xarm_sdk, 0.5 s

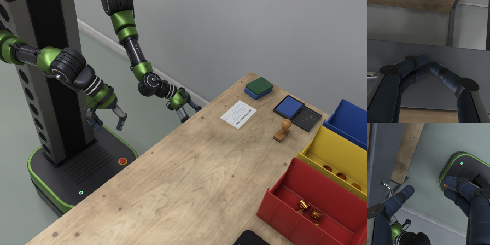R 404 -118 922, 10 7 -99, -84 -52 -12, 48, tips 0 -33 146, 12 32 147, -12 32 147. L 519 215 783, 88 0 -47, 0 100 0, 3, tips 0 10 146, 12 -10 147, -12 -10 147. Camera 1001 -556 1706, -40 57 -72, 75 65 10
right.set_servo_cartesian([404.0, -118.0, 921.6, -172.8, 0.4, -58.0])
right.set_gripper_position(323)
right.move_thumb(0.0, -32.8, 145.9)
right.move_index(11.5, 32.4, 147.0)
right.move_middle(-11.5, 32.2, 146.7)
left.set_servo_cartesian([519.0, 215.0, 782.5, -179.4, 61.9, -179.5])
left.set_gripper_position(20)
left.move_thumb(0.0, 10.5, 145.5)
left.move_index(11.5, -9.6, 146.8)
left.move_middle(-11.5, -9.6, 146.8)

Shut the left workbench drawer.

right.set_servo_cartesian([404.0, -117.9, 921.5, -172.9, 0.5, -58.0])
right.set_gripper_position(326)
right.move_thumb(0.0, -33.1, 145.9)
right.move_index(11.5, 32.5, 146.9)
right.move_middle(-11.5, 32.3, 146.7)
left.set_servo_cartesian([545.7, 214.8, 782.5, -179.9, 64.0, -179.8])
left.set_gripper_position(28)
left.move_thumb(0.0, 10.8, 145.6)
left.move_index(11.5, -10.0, 146.9)
left.move_middle(-11.5, -11.1, 147.1)
